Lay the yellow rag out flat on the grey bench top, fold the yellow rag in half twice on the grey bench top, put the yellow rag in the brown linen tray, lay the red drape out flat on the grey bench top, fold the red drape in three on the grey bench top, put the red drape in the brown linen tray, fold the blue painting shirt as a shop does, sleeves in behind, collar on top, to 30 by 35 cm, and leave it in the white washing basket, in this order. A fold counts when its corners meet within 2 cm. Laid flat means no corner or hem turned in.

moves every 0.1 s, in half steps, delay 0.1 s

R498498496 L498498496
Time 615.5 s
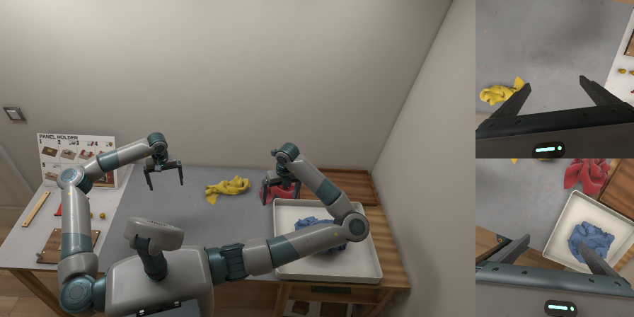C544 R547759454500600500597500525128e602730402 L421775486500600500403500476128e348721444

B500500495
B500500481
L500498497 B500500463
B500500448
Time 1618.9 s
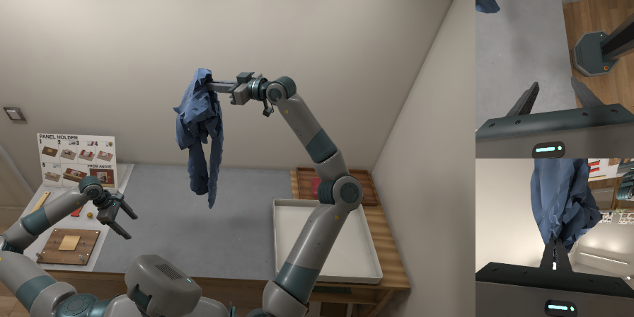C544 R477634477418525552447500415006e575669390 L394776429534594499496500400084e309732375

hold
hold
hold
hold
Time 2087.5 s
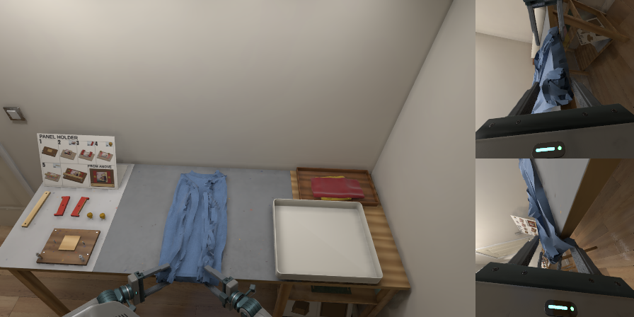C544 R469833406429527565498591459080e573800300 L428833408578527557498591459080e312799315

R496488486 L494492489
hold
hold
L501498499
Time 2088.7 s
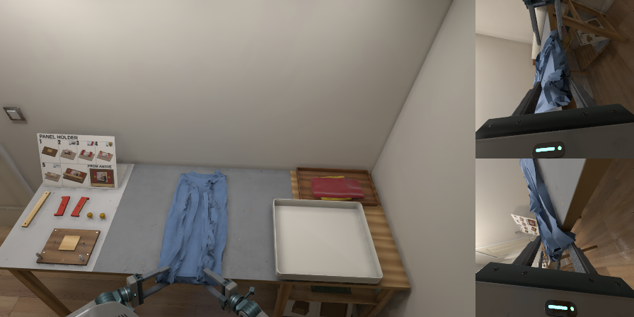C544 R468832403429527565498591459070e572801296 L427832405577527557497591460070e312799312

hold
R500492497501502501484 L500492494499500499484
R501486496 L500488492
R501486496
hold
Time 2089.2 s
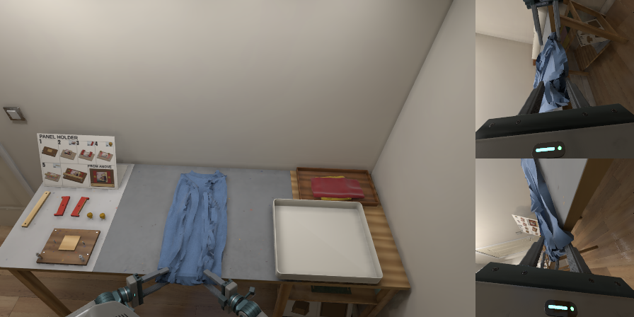C544 R468831402429527565497591459054e572801296 L427831404578527557498591459054e312799311

L501496499
hold
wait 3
R500498492500500497480 L498500493501500499480
R498500487500498497500 L498502490503500500500
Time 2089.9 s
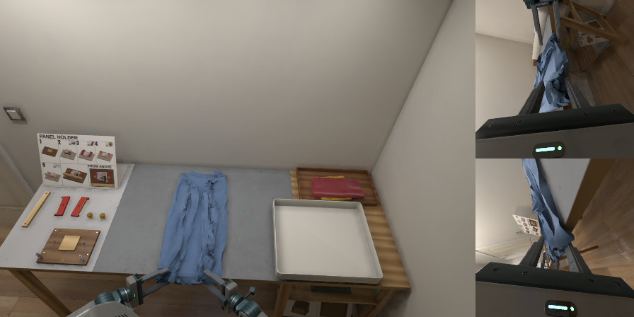C544 R468830402429527566497591460053e572801295 L428830404578527557498591459054e312799311

R498498487 L498502490
R500500492
hold
hold
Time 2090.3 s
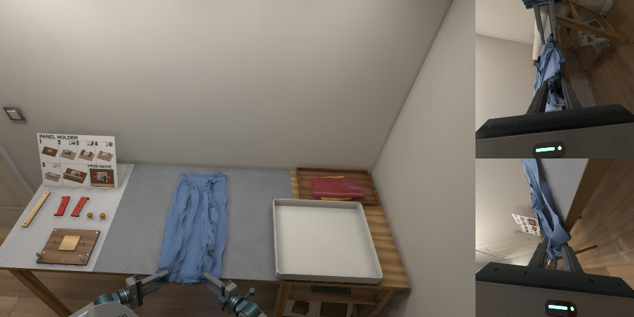C544 R468830401429528565498591459034e572801294 L427831403578527557498592460034e312799310

R501498499
hold
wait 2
R498504496500500500482 L500502494500500500490
R495510493501500501500 L500504492499498501490
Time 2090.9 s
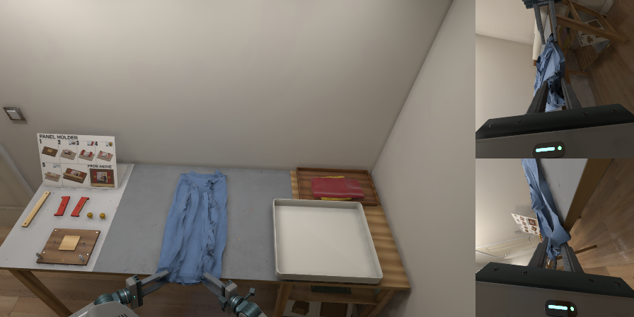C544 R468830401429528565498591459034e572801294 L427831403578527557498592460032e312799310

R495510493 L500504492499498501492
hold
L498498496500500500500
R499500499 L500498497
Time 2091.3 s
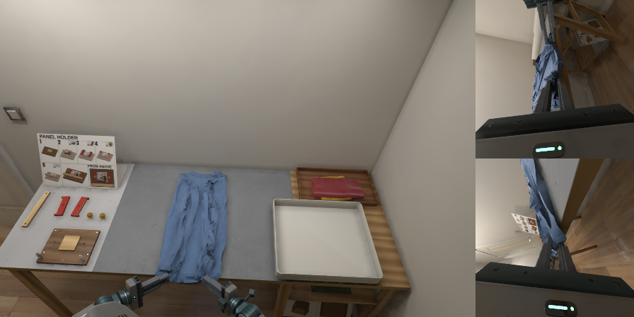C544 R468832400429527565498592460016e572801294 L427831402577528557498591459015e312800308

hold
hold
hold
R500498497500500500492 L500498497500500500485
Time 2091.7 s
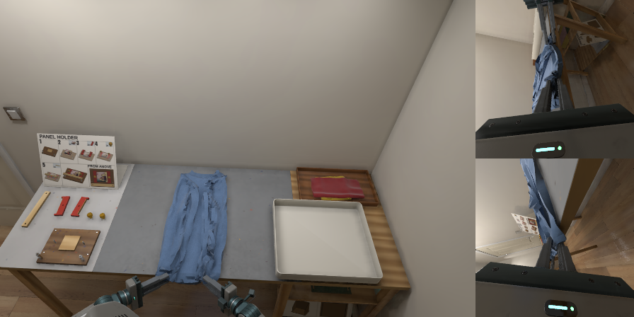C544 R468832400429527565498592460016e572801294 L427831402577527557498591459015e312800308

R503500497500502500492 L500500497
R504502496 L500502497501502499500
R504504496497500500500
hold
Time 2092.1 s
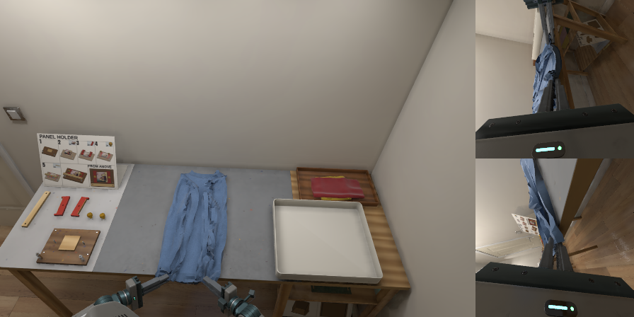C544 R468832400429527566497592460009e572802293 L427831402578527557498592460006e312800308

hold
hold
hold
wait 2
R501492501 L501492501497500500500
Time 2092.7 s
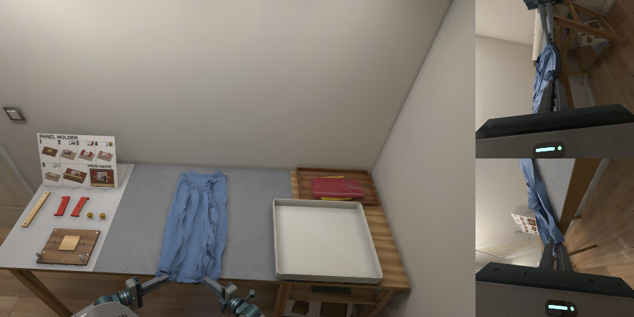C544 R468832400429527565497591459009e572801294 L427832402578526557498592460006e311799309

R502480504 L500482506
R502466513 L502468515496498502500
R500456521 L503458524496498502500
R501450531497502500500 L506454532494498500500
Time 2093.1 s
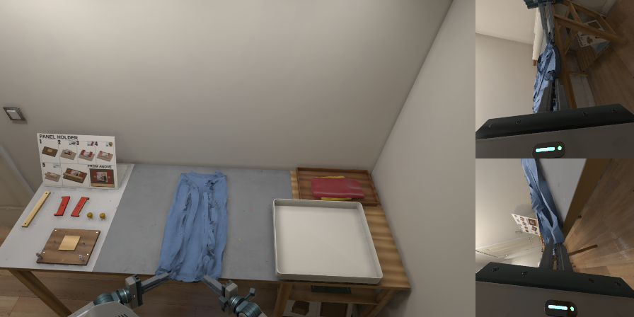C544 R469828402429528565498591459008e572801295 L428828404577528557498591458006e312799310

R500452538494500500500 L505454537492500500500
R502454542490500499500 L503456541492500500500
R502456545489500501500 L501458544489500501500
R502458545489500501500 L499460545489500501500
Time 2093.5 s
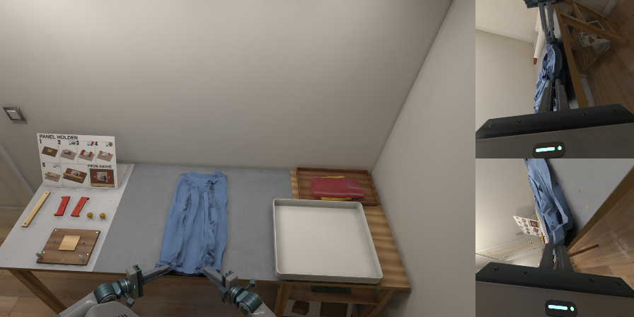C544 R469821408429531564498589455008e572800301 L428821411577531556498589454006e313799317

R504458544487500502500 L501460544489500501500
R506456544489500501500 L501458541489500501500
R508454542487502499500 L501456541487500502500
R506456541487502499500 L501454544486500501500
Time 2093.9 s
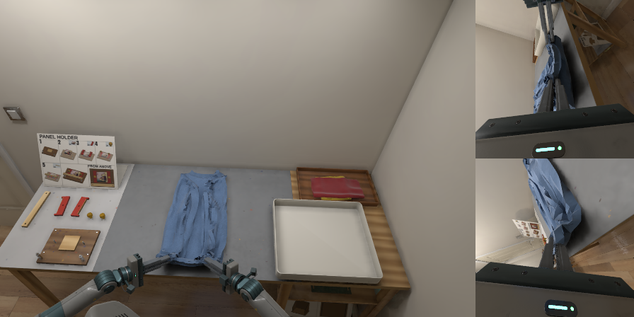C544 R469815415429534562497586449008e573799308 L428816417577534554497586449006e313797323

R504458544486502501500 L501454547486500501500
R502460542486502501500 L501456547486498501500
R502464542486502501500 L502458542486498504500
R503470532487502499500 L502466534487498502500
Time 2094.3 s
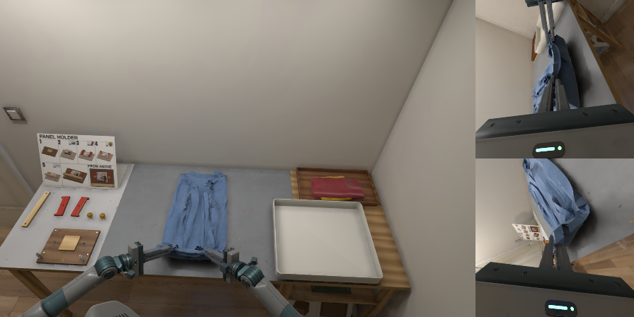C544 R470809422430539560496582443008e572796317 L428809425577539551497581442006e314793333

R502476521 L501474523
R502484510496500499500 L499484513
L499490504497500500500
hold
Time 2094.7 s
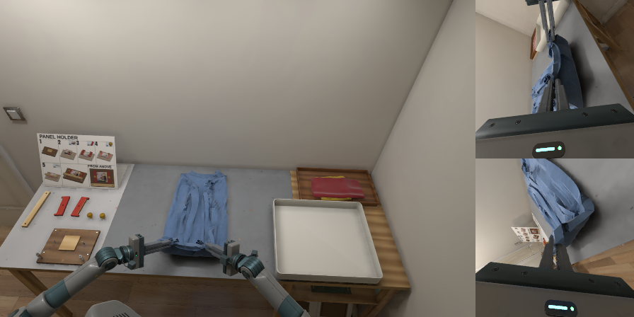C544 R471805426430542558497579439008e572794324 L429805429576542550497579438006e315791339

hold
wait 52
R500490506499500501500 L502492504e502492513
R499480513497500500500 L502484513497500500500
R497466530494500500500 L504470525496498502500
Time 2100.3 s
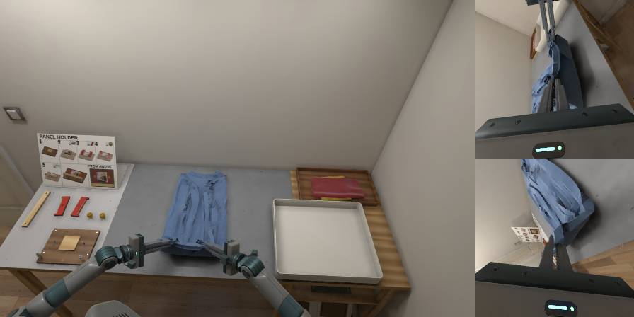C544 R471805426430542558497579439008e572794324 L429805429576542549497578438006e315790340

R496456543492500500500 L505458537493498502500
R497450551490500499500 L506452544490498502500
R498446552489502501500 L506450546490500502500
R501446550489502501500 L504448547490500502500
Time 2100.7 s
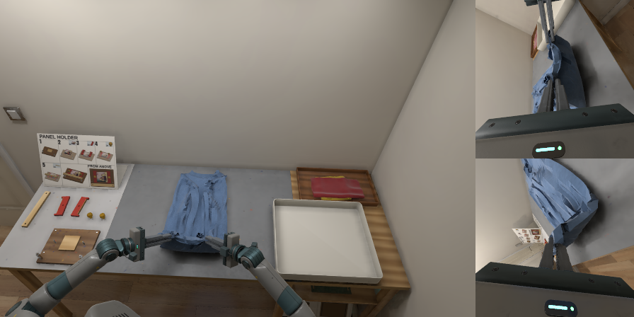C544 R470799432430544556496576435008e570791332 L429799435575545548497576435006e317788346

R502446548489502501500 L502446545490500502500
R501446547489500501500 L501446547489498501500
R499444548489500501500 L501448550489498501500
R501444550487500499500 L501450550487498502500
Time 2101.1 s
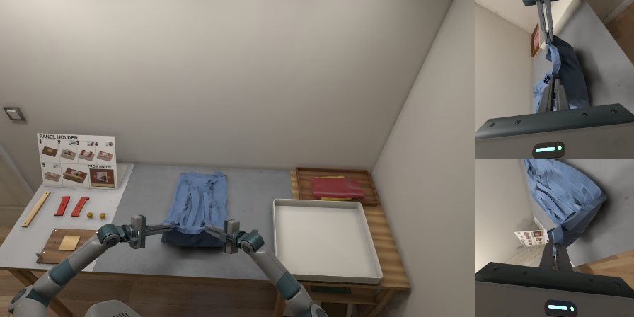C544 R470791441430548554496572431008e568786342 L430791443575548546496572431006e320782356

R501444550487502499500 L501450550487500502500
R501444550487502499500 L502450548487500502500
R501446550487502499500 L501450550486500501500
R501446550484500499500 L501448550486498501500
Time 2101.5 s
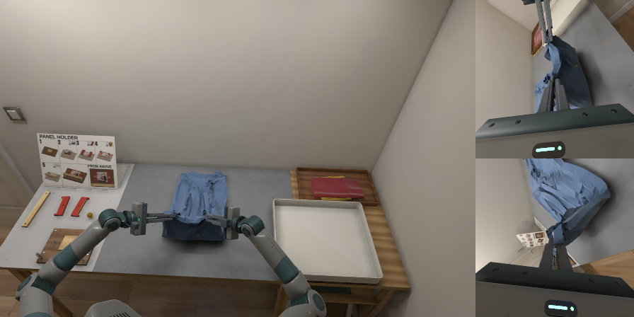C544 R471781450431552550495566425008e564778355 L430783452574552542496566425006e325775367

R499448548484500499500 L500446551485498502500
R501448550484500499500 L500444551485498502500
R504450549484502499500 L502440548485498502500
R504448549484502499500 L501442547482498502500
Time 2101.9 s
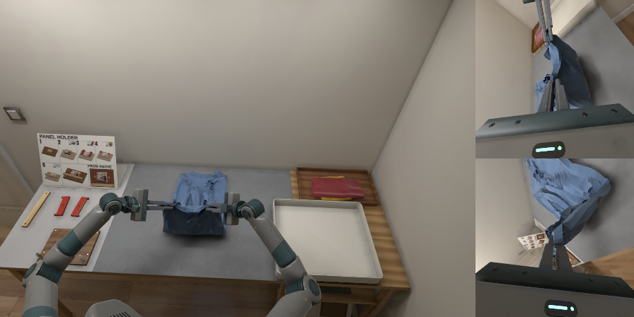C544 R471775458431556545496560420008e561772363 L430775460574556538496560420006e329769374

R505450545484502499500 L499446543482498502500
R505456537487502499500 L499458534
R504468525490500499500 L500470524490500502500
R502480513494500500500 L499482513
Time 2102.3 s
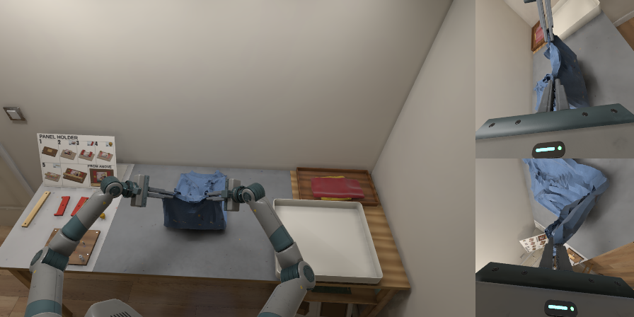C544 R472766467431560540495552414008e555762373 L430767468573560533496552415006e335759383

R502488504
hold
hold
hold
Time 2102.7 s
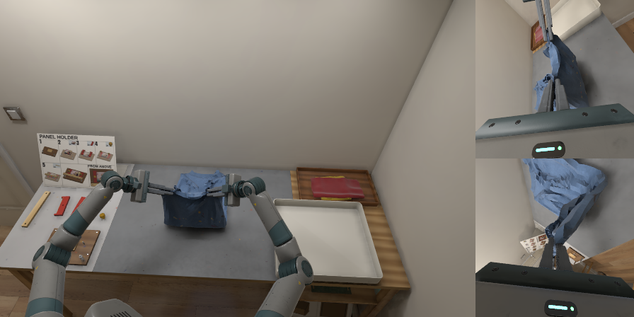C544 R472765468431561539495550414008e555760374 L430765469572561532495550414006e336758384

hold
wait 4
R500492503497500500500 L502492504499500499500
R502488510 L503488511496500499500
R504482522494500500500 L507482522493498499500
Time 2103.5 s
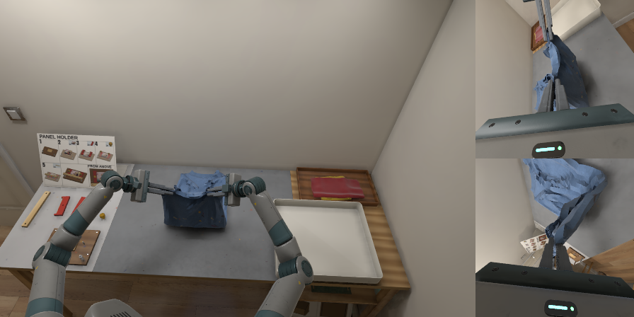C544 R472764468431561539495550413008e555760374 L430765470573561531495550413006e336758384

R506482532492498500500 L509480532492498500500
R505482542489498501500 L509482541490498502500
R502488545489498501500 L505484545489498501500
R502500545490500499500 L502496548489498501500
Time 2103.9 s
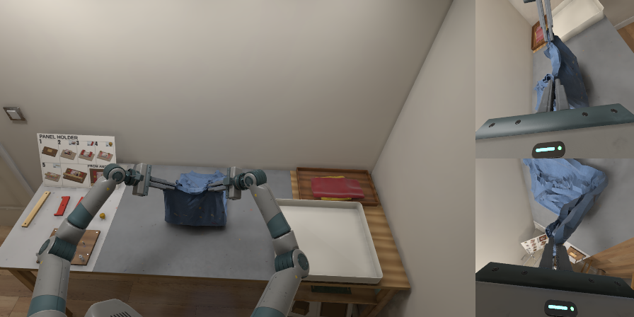C544 R473762475430563534496544410008e549754380 L432762477572563528496545411006e343752390

R501512544490500499500 L499508548489498501500
R502524540490502499500 L499520545492500500500
R500528535492502500500 L500528538492500500500
R501526525 L500526527
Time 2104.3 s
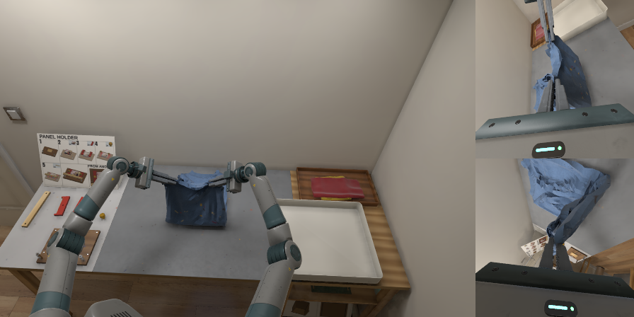C544 R473765482430565530496539408008e543750384 L432765485572565524496539408006e351748394

R499518518497500500500 L501520514
R500508508499500499500 L500510506499498501500
hold
hold
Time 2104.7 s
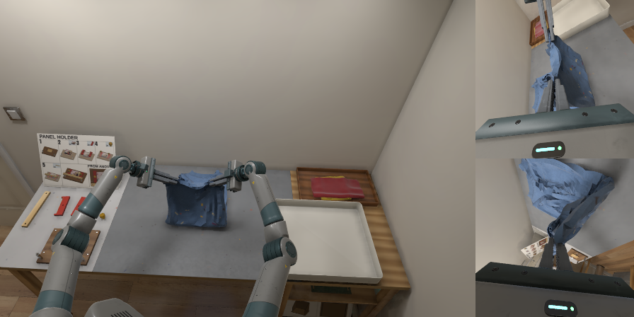C544 R473768485430565529496537407008e540749386 L432768487572565524496538408006e353748394

L500498497
hold
hold
hold
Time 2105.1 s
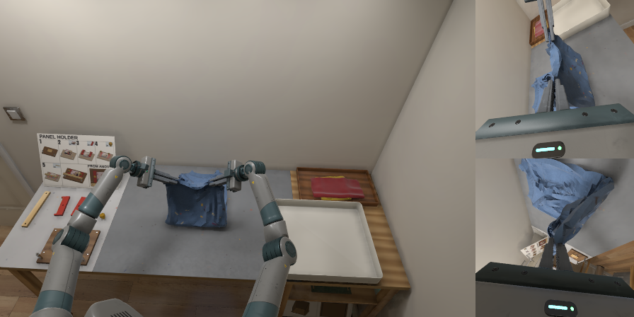C544 R473768485431566529496537407008e540749386 L432768487572565524496538407006e353748395

hold
R500496494 L500496494 B501500500
R501496493 L500496492 B502500500
R501498490 L499498489 B503500500
R499498489 L499500489 B504500500
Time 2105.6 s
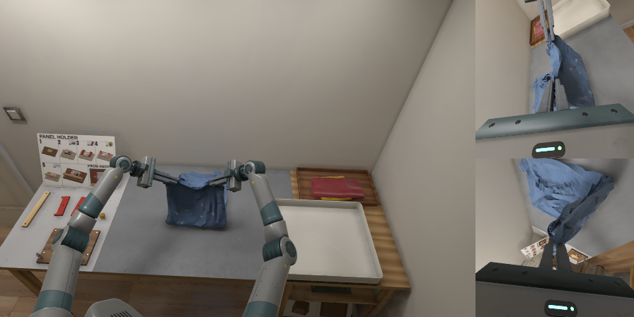C544 R473768485431566529496537407008e540749386 L432767487572565524496538407006e353748395

R499498486 L499498486 B505500500
R499496483 L499498483 B506500500
R500498479 L498496479 B507500500
R500496476 L499498477 B508500499
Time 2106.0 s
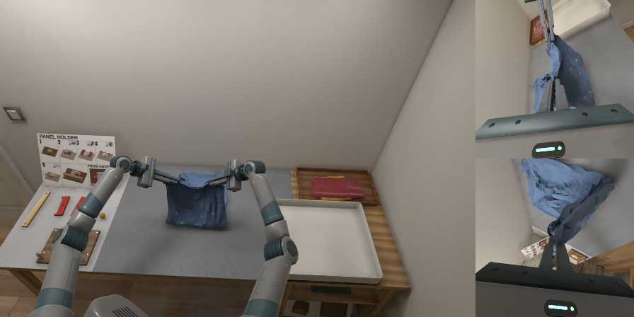C544 R473768485431566530496537407008e543750387 L432768487572565524496538407006e351749397

R499498475 L499496475499502499500 B508500499
R500498473 L501498472 B509500500
R499498469 L499496469 B510500500
R499496469 L499498469 B511500500
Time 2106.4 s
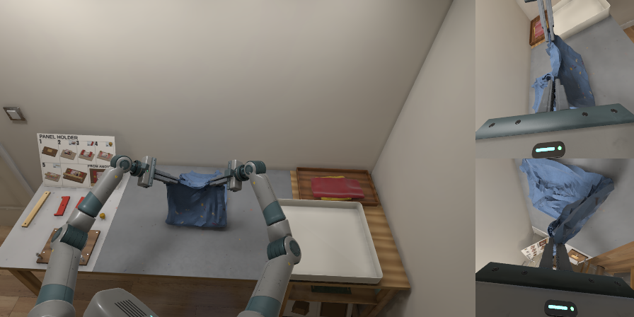C544 R474768485431566530496537407008e545752389 L433768487572565523496537407006e349750398

R500498467 L497498468500500500500 B512501500
R500498465 L500498465 B513501500
R498498463 L500498462 B513500500
R498496460 L498498460 B513500500
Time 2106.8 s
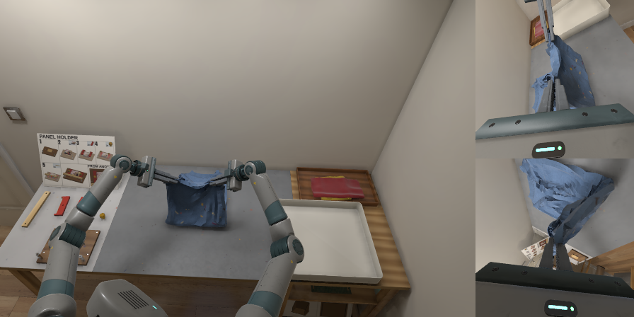C544 R474768486431566530496537407008e550755392 L432768488572565523496538407006e344753402

R499496459 L501496457 B514500500
R499498456 L499496456 B515500499
R499498456 L498498458 B516500500
R499498456e516520482 L499500456 B516500500
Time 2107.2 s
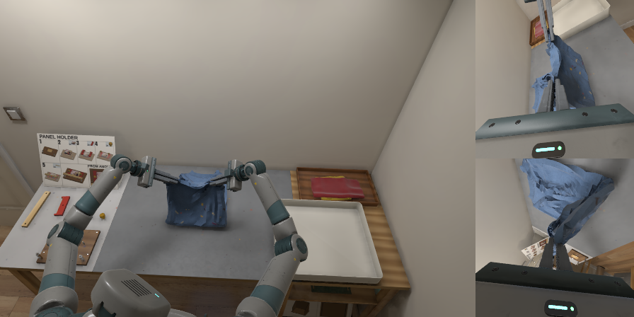C544 R474768486431566530495537407008e554757395 L433768487572565523496538407006e340755406

R496498453 L499498453 B516500500
R498498452 L498496452 B516500499
R501496452 L499496450 B517501500
R499498450 L499498450 B517501500
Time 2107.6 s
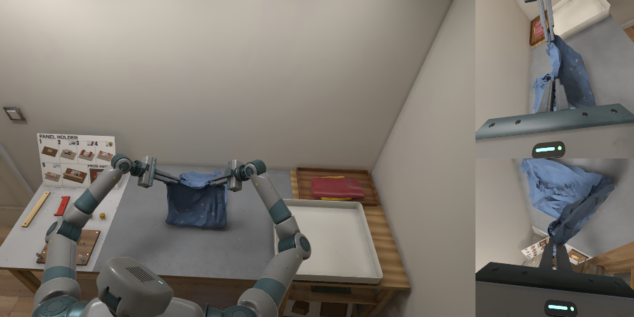C544 R474768485431566530495537407008e557760397 L433768488572565523496538407006e337757409

R498500452 L498500452 B517500500
R498498452 L499498450 B517500500
R499498450 L500496449 B518500500
R500498449 L499498450 B518500499
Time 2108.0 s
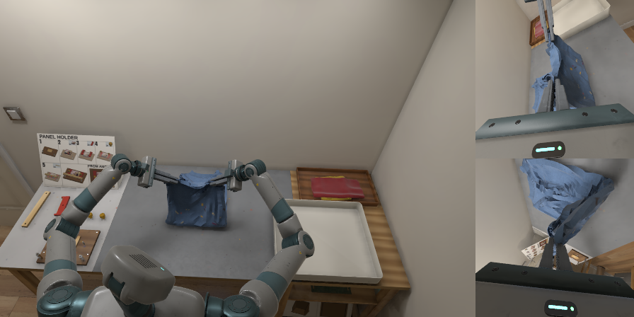C544 R474768485431566530495538407008e562762402 L433768487572565523496538407006e332759414

R499498450 L499498450 B518500499
R499498450 L499498450 B517501500
R499498450 L498498452e485514484 B517501500
R498496449 L496498451 B517500500
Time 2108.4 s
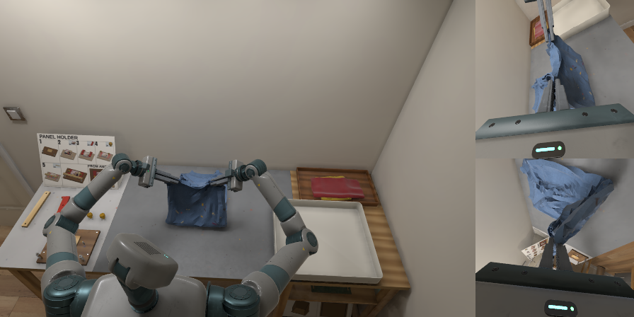C544 R474768485431566530495537407008e566764405 L433768487572565523496538407006e329761419

R498496452 L498498452 B517500500
R499498453 L499498453 B516500500
R499498453 L499498453 B516500499
R496498453 L499498453 B516500499
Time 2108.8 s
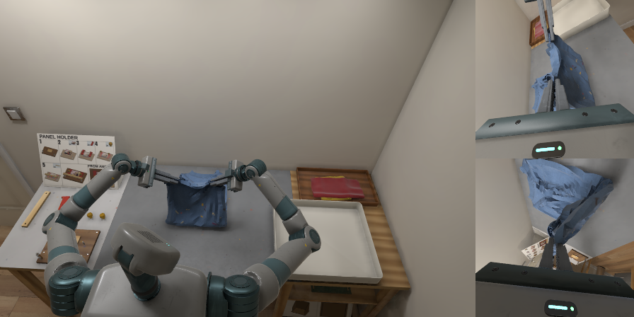C544 R474768485431566530495537407008e569765408 L433768487572565523496538407006e327762422

R499498456 L499496456 B515500500
R498498458 L498498458 B515500500
R498498458 L498498458 B514501500
R498498460 L499498459 B514501500
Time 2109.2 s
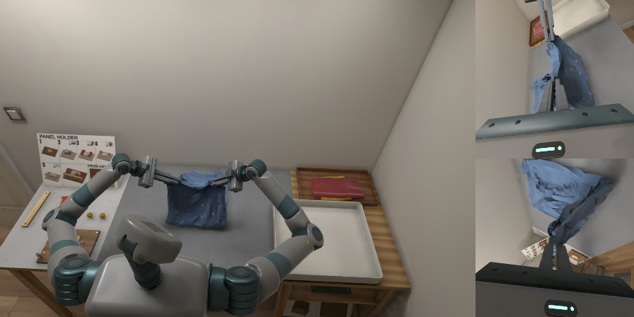C544 R475768485431566530495537407008e573766412 L434768487572565523496538407006e324763427

R500498462 L500498462 B513500500
R498496463 L500498465 B512500500
R500498465 L501498466 B511500500
R498498466 L500498467 B511500499
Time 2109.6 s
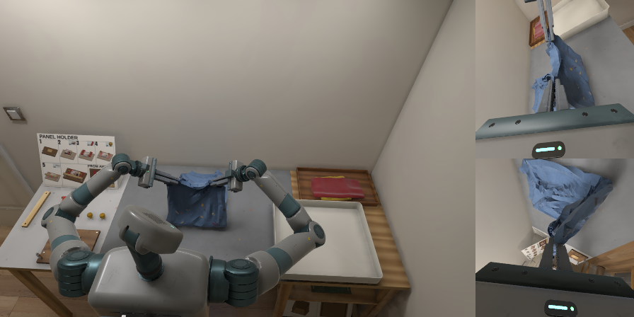C544 R475768484431566530495537407008e576766415 L434768487572565523496538407006e322763431

R499498469 L499498469 B510500499
R500498473 L499498472 B509500500
R499498475 L499498475 B508500500
R499498477 L497496476 B507500500
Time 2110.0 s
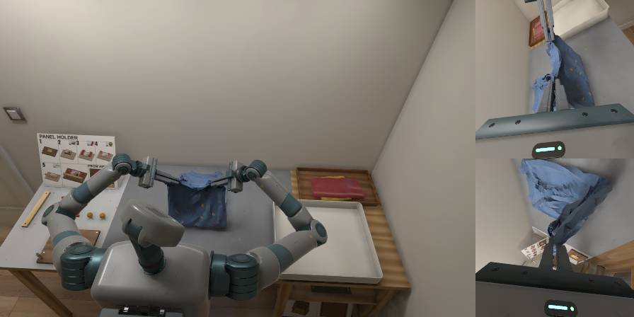C544 R475768484431566530495537407008e577766416 L434768486572565523495537407006e321764433

R499498480 L500498479 B507500500
R499498483 L499498480 B506500500
R499498486 L499498486 B505500500
R499498486 L499498489 B503500500
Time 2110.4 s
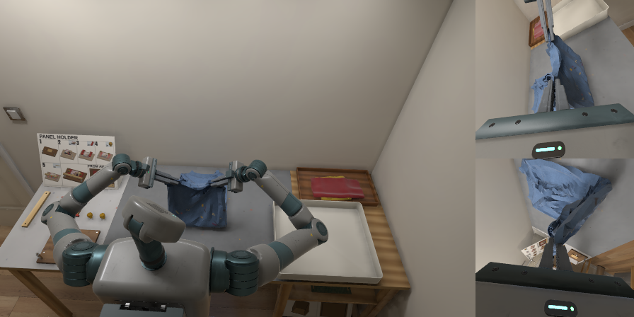C544 R475768484431566530495537407008e579767418 L434768486572565523495537407006e319764435

L499496489 B502500500
R501498490 B502500500
hold
R500498497
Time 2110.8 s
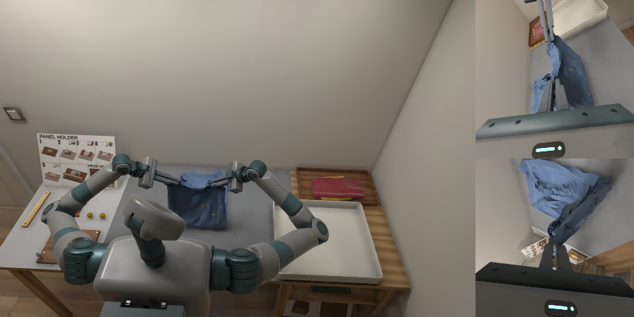C544 R475768483431566530495537407008e579767418 L434767486572565523495538407006e319764435

hold
hold
hold
L500498497
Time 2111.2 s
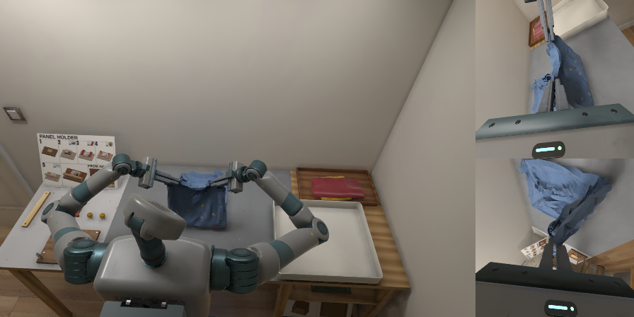C544 R475768483431566530495537407008e579767418 L434768486572565523495537407006e319764435

hold
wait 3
R499502507 L499502507
R497506519 L498508517
R495512536497500500500 L497516533497500500500
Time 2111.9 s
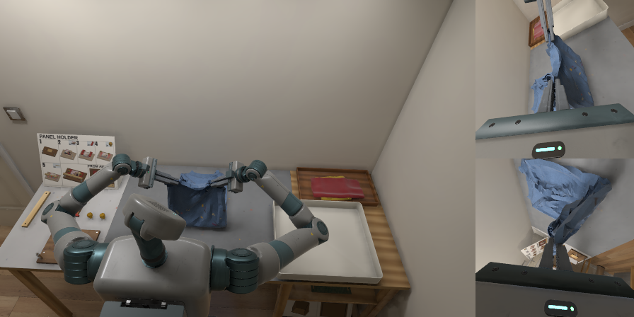C544 R475768484431566530495537407008e579767419 L434768486572565523495537407006e319764435

R494518548 L496522543496498502500
R494522557496500499500 L494526551
R494528560 L494530554496498502500
R496530558497500497500 L496530555496498502500
